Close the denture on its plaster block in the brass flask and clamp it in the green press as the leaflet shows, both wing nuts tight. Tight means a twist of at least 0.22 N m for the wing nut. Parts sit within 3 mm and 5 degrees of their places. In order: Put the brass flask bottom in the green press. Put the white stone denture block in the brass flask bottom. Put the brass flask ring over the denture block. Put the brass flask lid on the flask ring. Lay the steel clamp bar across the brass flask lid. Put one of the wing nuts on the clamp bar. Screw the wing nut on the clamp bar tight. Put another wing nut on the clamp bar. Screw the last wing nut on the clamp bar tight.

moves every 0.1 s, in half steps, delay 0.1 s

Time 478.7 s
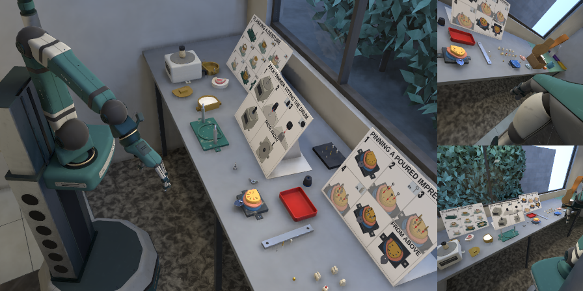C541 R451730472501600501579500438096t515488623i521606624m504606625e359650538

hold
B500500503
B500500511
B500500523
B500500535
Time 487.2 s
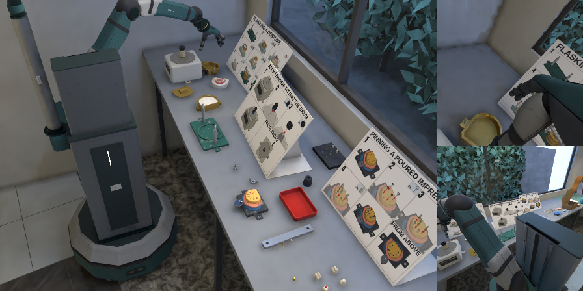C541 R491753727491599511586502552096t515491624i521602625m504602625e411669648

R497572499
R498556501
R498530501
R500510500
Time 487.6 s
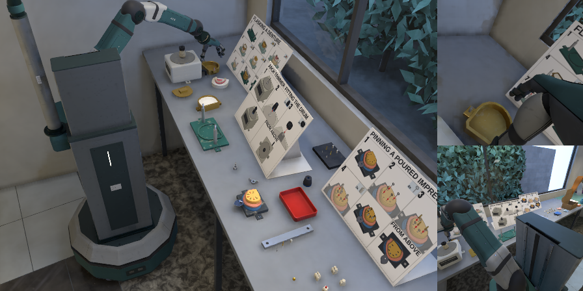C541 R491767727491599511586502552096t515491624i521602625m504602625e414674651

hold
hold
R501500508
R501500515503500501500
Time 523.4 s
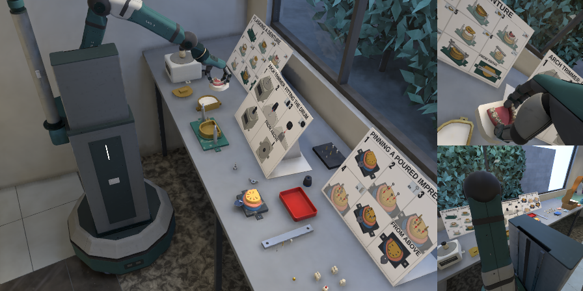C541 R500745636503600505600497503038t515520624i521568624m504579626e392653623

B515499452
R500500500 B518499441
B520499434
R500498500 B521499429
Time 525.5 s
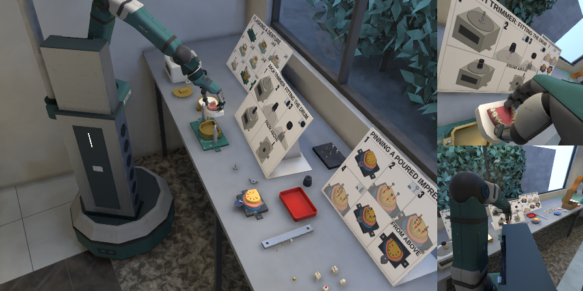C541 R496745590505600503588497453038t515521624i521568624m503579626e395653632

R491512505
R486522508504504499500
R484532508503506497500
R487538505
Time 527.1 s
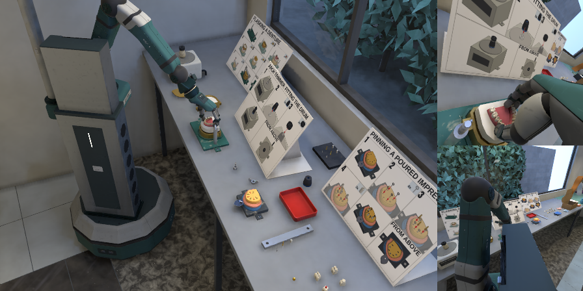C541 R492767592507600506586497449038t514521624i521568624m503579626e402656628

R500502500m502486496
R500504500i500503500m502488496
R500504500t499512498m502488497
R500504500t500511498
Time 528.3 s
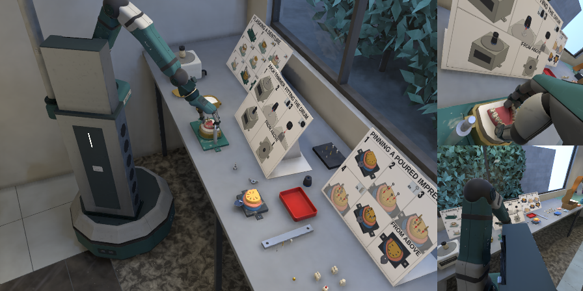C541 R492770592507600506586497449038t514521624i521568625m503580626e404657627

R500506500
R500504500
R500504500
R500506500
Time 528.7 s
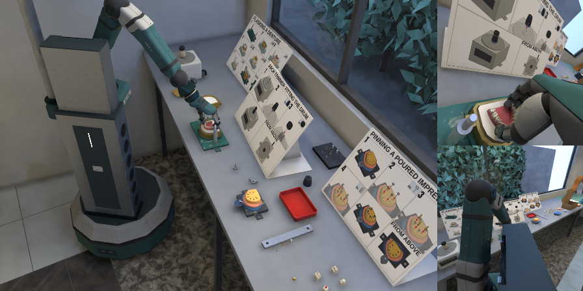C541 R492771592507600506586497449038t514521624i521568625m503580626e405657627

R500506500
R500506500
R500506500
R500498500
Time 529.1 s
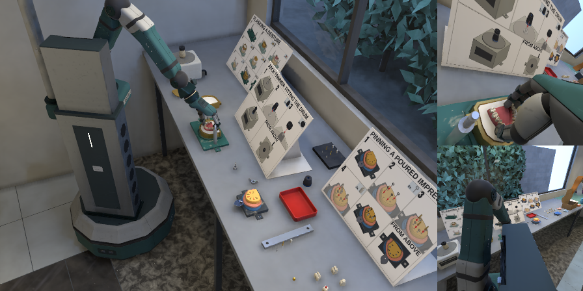C541 R492772592507600505586497449038t514521624i521568625m503580626e406658626

Rt500513498m501484495
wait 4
R500500500t500511498m502486496
Rt500505499i500501500m501494499
Rt500499500m500501500
Rt500497500i500503500m500503500
Rt500496500i500505500m500504500
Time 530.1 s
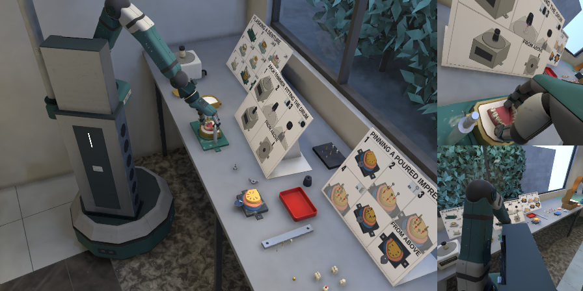C541 R492772592507600506586497449040t514520624i521568625m503581626e406658627

Rt500487500i500519501m500511500
Ri500522500m501512499
Rt501492500i500523499m501507499
R503502497500500500500i500523499m501498500
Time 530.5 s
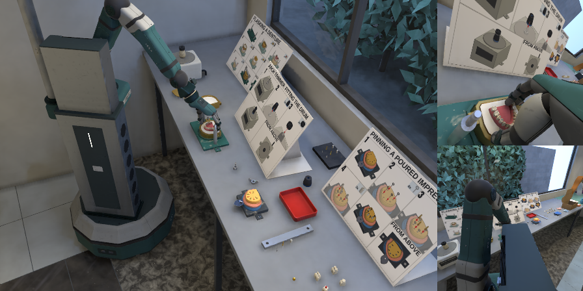C541 R491772593507600505586497449062t514508624i522579625m503593625e406658627

Ri499509499m500493500
Ri500496501m500494500
Ri500492501
Ri500493501
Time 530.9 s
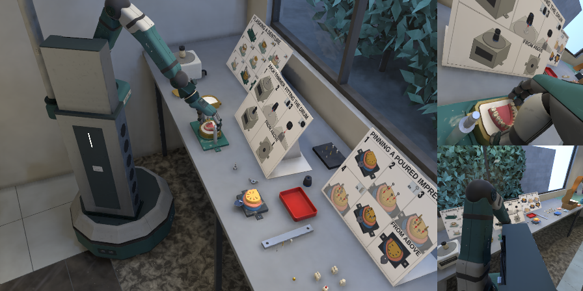C541 R492772592507600506586497449067t515507624i521592625m504587625e406658627

hold
hold
R500490500
R500482500
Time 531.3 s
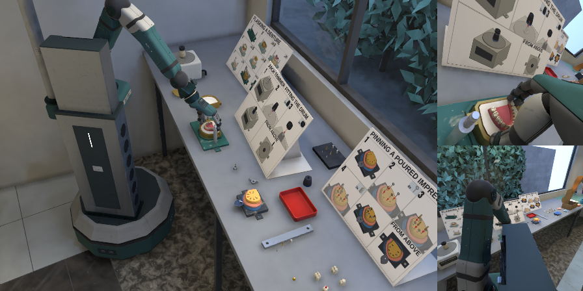C541 R492772592507600506586497449065t515507624i521587625m504587625e406658626

R497470499
R496460500t500494500i500506500m500506500
R498454501498498501500t500487500i500513500m500513500
R499456503
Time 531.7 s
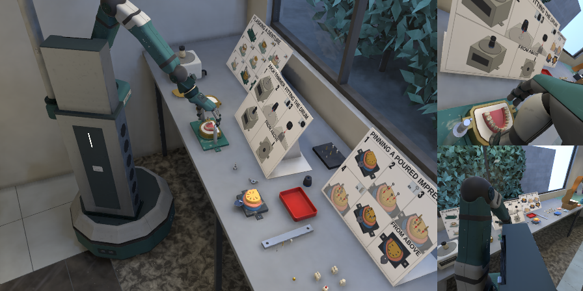C541 R491765592507600505586497449071t515504624i521590625m504590625e402656628

R497456503497496503500
R495456504496492506500
R493456505496490506500
R493458505496490506500
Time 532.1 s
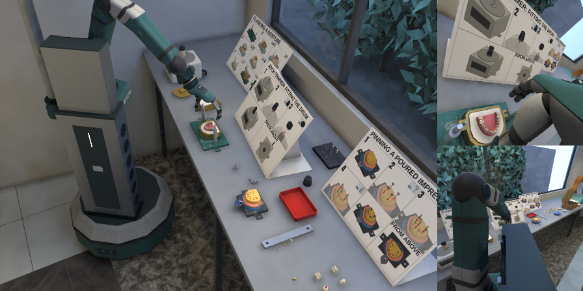C541 R490755593504600503588498453090t515494624i521599625m504599625e396653631

R495466504496490506500
R497478503498492505500
R499488503499496503500
hold
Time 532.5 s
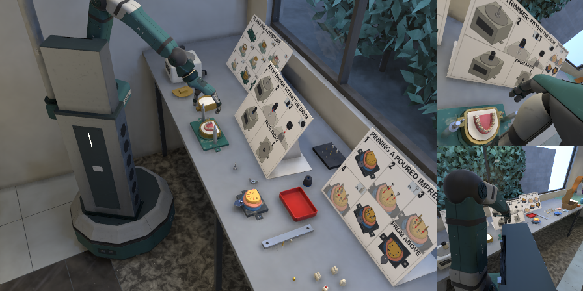C541 R489749593500600500591500459090t515494624i521599625m504599625e392652633

R500500500
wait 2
Rt500496499i500505498m500502499
Rt499486496i500516493m500511496
Rt499478490i500524486m500518492
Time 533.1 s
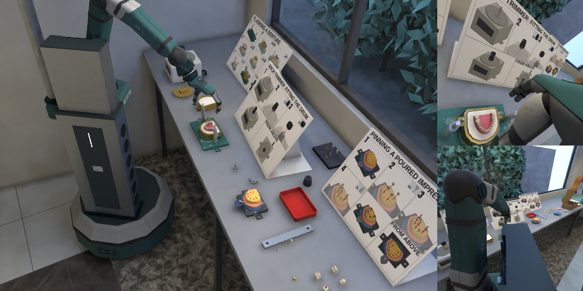C541 R489749593500600500591500459094t515492624i521602624m504601625e392652633

Rt501476486i500521487m500525487
Rt499483486i500516488m500517489
Rt500491492m500513491
Rt500496495
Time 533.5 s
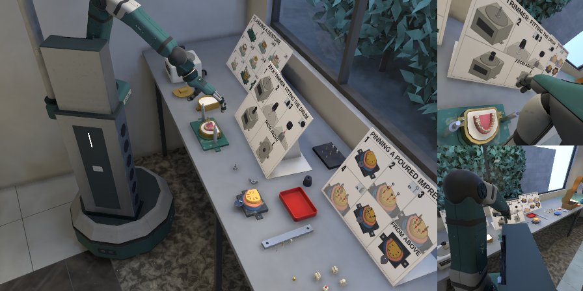C541 R489749593500600500591500459096t515466609i521627609m504625612e392652633

hold
B501500501
B509500507
B524500518
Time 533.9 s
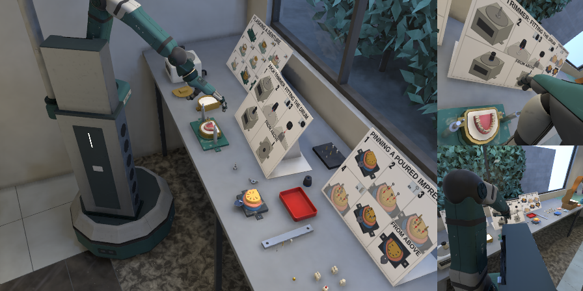C541 R489749594500600500591500459096t515464606i521630607m504630608e392652633

B539501528
B549501535
B551502537
R500500500 B545501534
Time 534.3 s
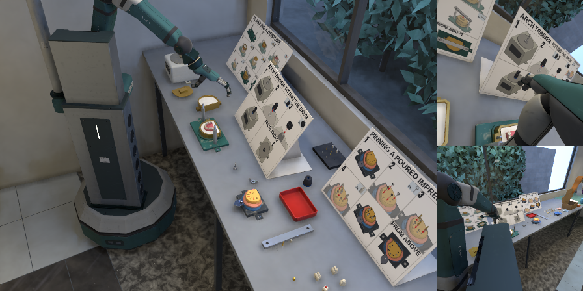C541 R494749623500600500595500468096t515464606i521630607m504630608e393652650

R500500500 B533501524
B517500512
R500500496
hold
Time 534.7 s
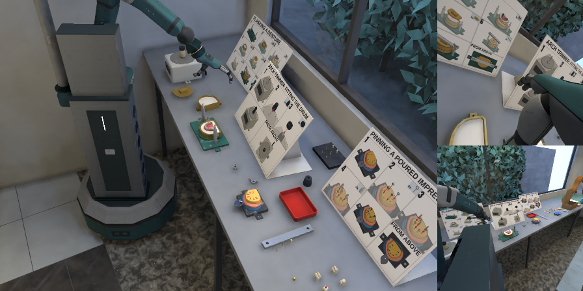C541 R495749643500600500596500474096t515464606i521630607m504630608e393652667

R500500500
hold
hold
hold
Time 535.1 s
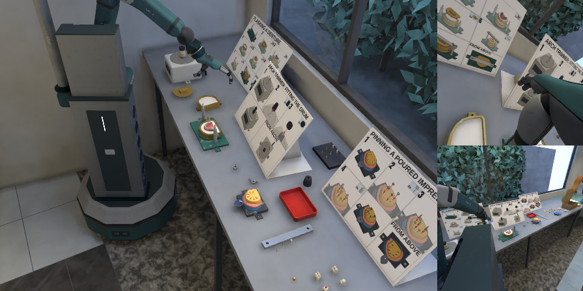C541 R495749642500600500596500473096t515464606i521630607m504630608e393652666

hold
R497502503498496501500t500505505i500492507m501492507
R495506504496492501500t500512510i500488510m501488510
R492512507492488501500i500488510m500488510
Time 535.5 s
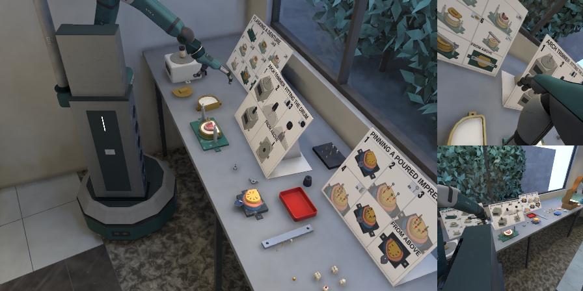C541 R495749642500600499597500475096t515466609i521626610m504626612e393652667

R490516508490486502500t500509507i500489508m500492506
R488520509490484502500t500506504i500494504m500494504
R488524509490484502500t500505502i500496502m500496502
R488530509490484502500t500502501i500498501m500499500
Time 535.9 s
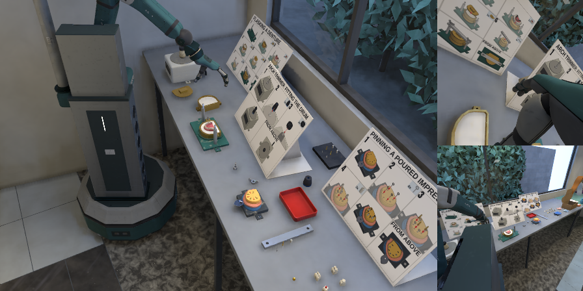C541 R492753644499600491599500486096t515478618i521614620m504615621e393652667

R488534509490486502500t500497498i500496502m500497501
R490542508494490500500t500494497i500499500m500499500
R491546505496494501500t500501501m499500500
R494548502t500507503i500497501m500499500
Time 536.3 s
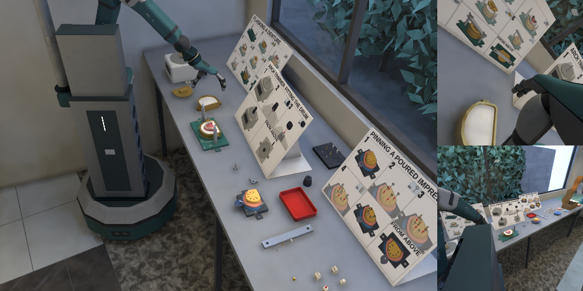C541 R490761645500599485600500495096t515476617i521611621m504613621e395652667

R496546501t500514505i500493503m500496501
R496536501t500502500i500502499m501500500
R498526501
R498514501
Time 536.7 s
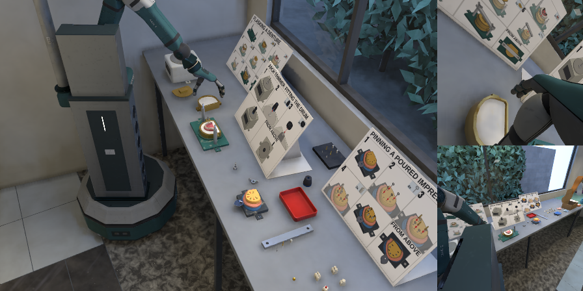C541 R489770645499599485600500496096t515485620i521609621m504612622e400654665

Rm500501500
Rt500499500
hold
R500502500
R500506500
R498512501
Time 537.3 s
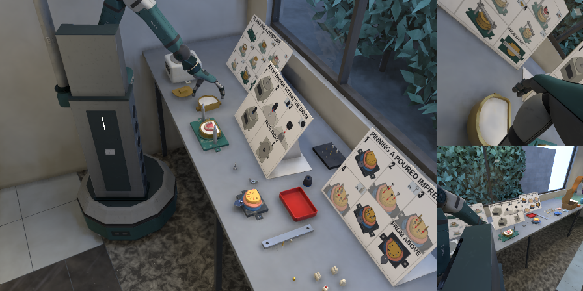C541 R489771645499599485600500496096t515481619i521613620m505613621e402655665

R499518503
R501522502
R500522500
R500520500
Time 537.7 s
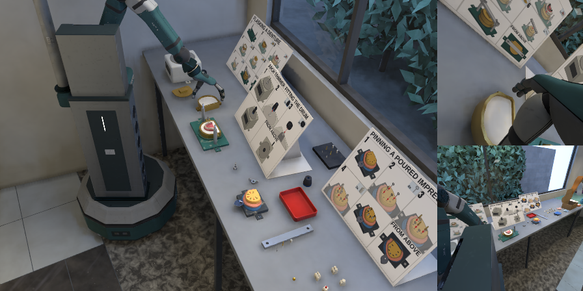C541 R489775646499599485600500496096t515481619i521613620m505613621e404656665

R498518501
R498514501
R500508500
hold
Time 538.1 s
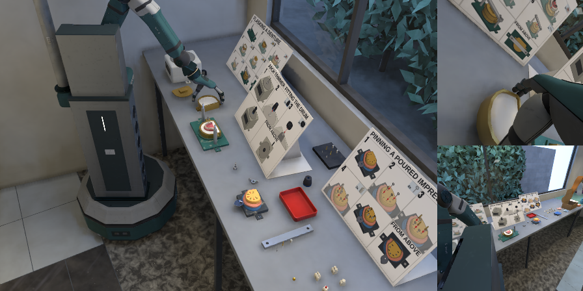C541 R489779646499599485600500496096t515481619i521613620m505613621e407657664

hold
hold
Rt500504503i500497502m500495503
hold
Rt500506503i500496502m500495503
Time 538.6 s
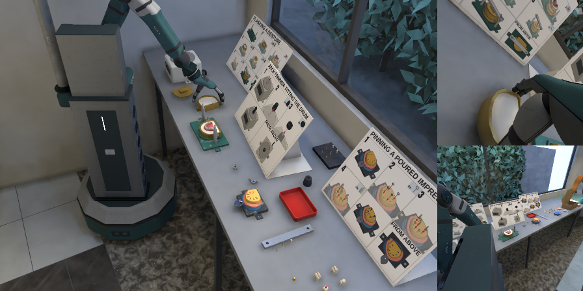C541 R489779646499599485600500496096t515482621i521612621m505611623e407658664

Rt500508503i500496503m500495502
Rm500495501
Ri500496502m500499500
Rt500499500i500494502
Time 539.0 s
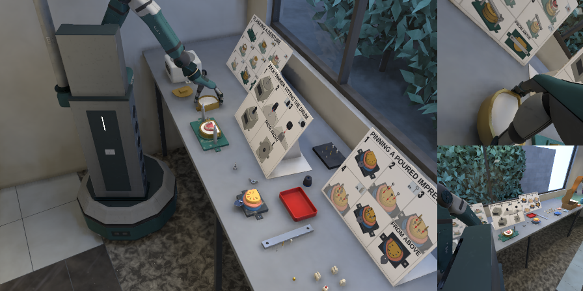C541 R489779646499599485600500496096t515489624i521608623m505607625e407657664

Ri500498501
Rt500516504i500493502m500495501
Rt501532505i499483504m500490502
Rt501543502i499475504m500486501
Rt501540502m500485501
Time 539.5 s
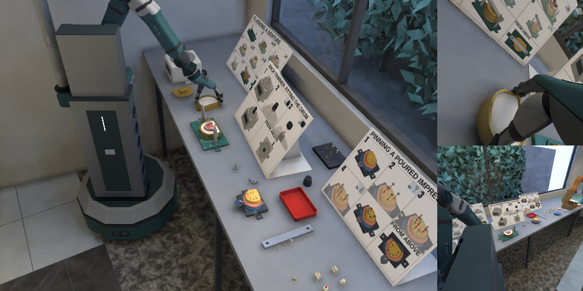C541 R489779646499599485600500496096t515493624i521604625m504606625e407657664

Rt501540500i499475504m500483501
hold
Rm501483501
hold
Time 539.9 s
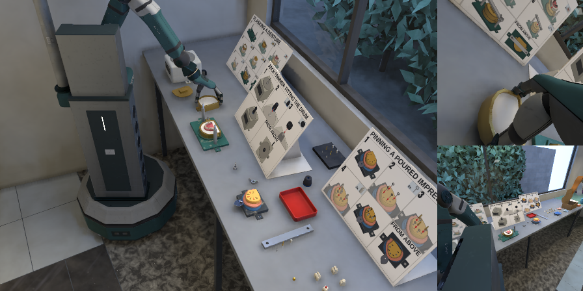C541 R489779646499599485600500496095t515495625i522603625m503606625e407657664

R500500500500500500500
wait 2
R502496499
R502492499
R502484499
R500476500
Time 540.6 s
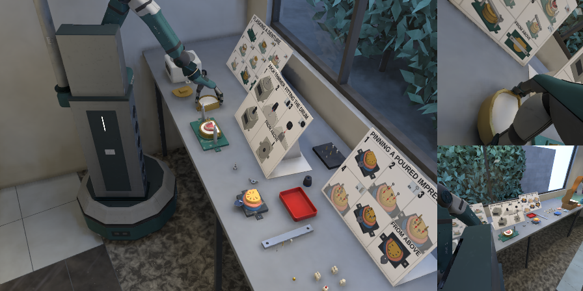C541 R489779646499599485600500496095t515495625i522603625m504606625e407657664

R498472501
R500470500
R500472500i497475504m502482501
R499474498
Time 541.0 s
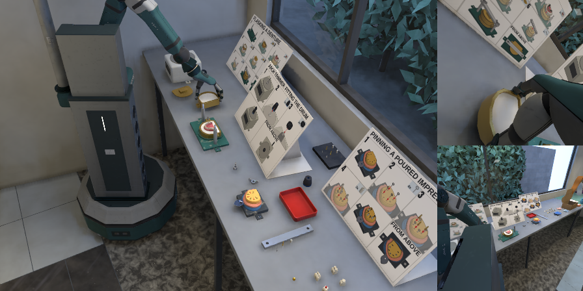C541 R489773646499599485600500496095t515495625i522603625m504606625e403656665

R499482498
R500486500
hold
hold
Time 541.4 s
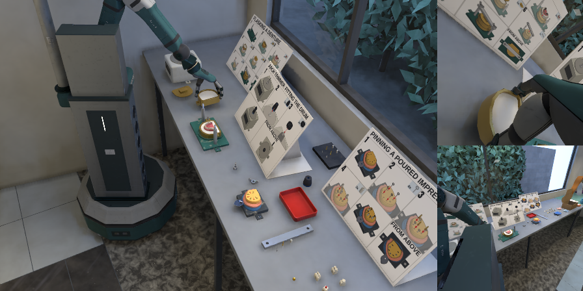C541 R489770646499599485600500496095t515495625i522603625m504606625e401654665

hold
R500484500497498499500
R498468501497496499500
R498454505496494500500
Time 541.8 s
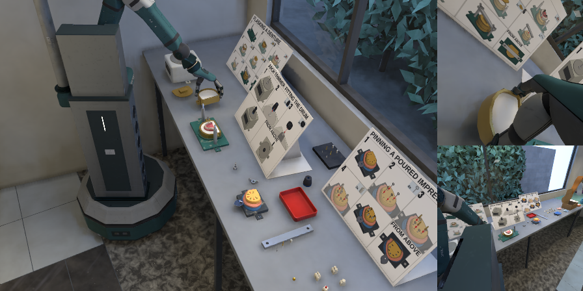C541 R489768646500599484600500497095t515495625i522603625m504606625e400654666

R497444510496494500500
R495440515497494499500
R493442520500494500500
R493446528500494500500
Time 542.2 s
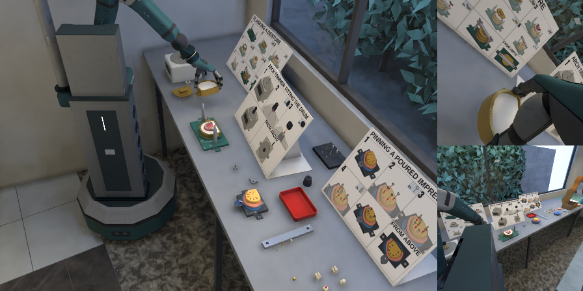C541 R488757648501598482600499502095t515495625i522603625m504606625e392651668

R494448536500492500500
R490454542500490500500
R489460545500490500500
R491468538500492500500
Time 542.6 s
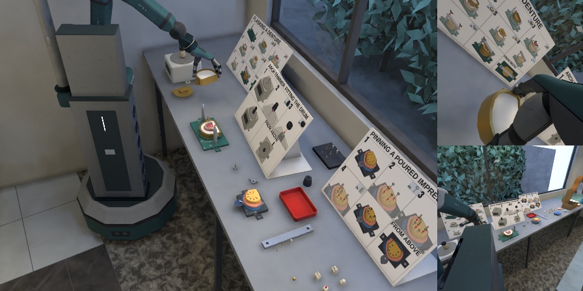C541 R486747656502598482600499508095t515495625i522603625m504606625e383649671

R496476529500494500500t500538500i497475504m503482501
R498488518
hold
hold
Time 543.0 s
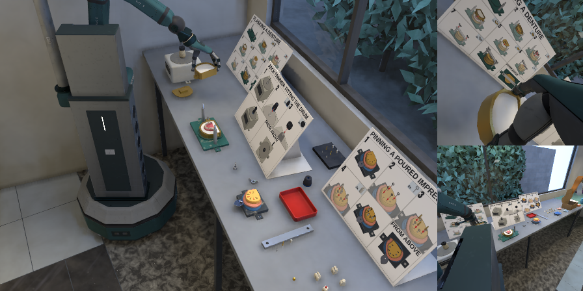C541 R485744661503598482599499512095t515494624i522603625m505606625e379649672

R500496500
R500496500500500500500
B495500502
B485500508
B474500513
B465500517
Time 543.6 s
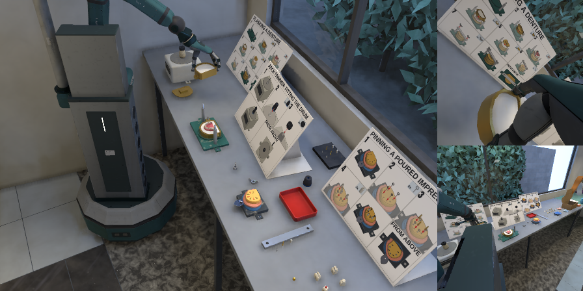C541 R485744661503598482599499513095t515494624i522603625m505606625e379649669

B456499521
B448499527
R499496498 B442499530
B438498533
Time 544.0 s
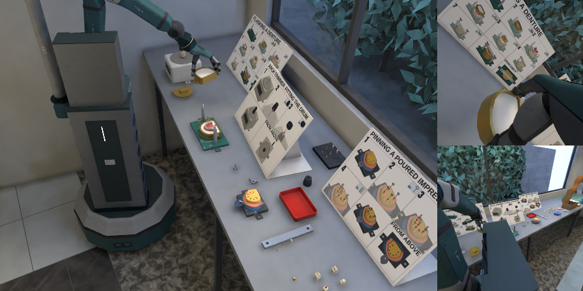C541 R486744649504598483598499520095t515494624i522603625m505606625e379649651

B434498536
B433498535
R500496500 B433498535
B435498535
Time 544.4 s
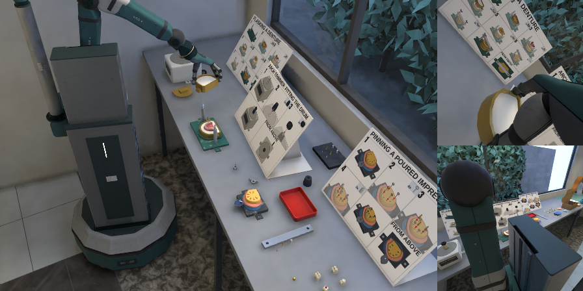C541 R488744633506598483595499530095t515494624i522603625m505606625e381649624

B440498533
B445498530
B452499525
R500496500 B460499520
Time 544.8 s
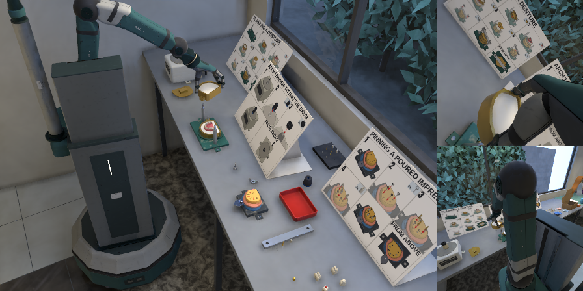C541 R491744619508598484592499540095t515494624i522603625m505606625e386649599

B470499516
R500496500 B480500511
B490500504
B495500502
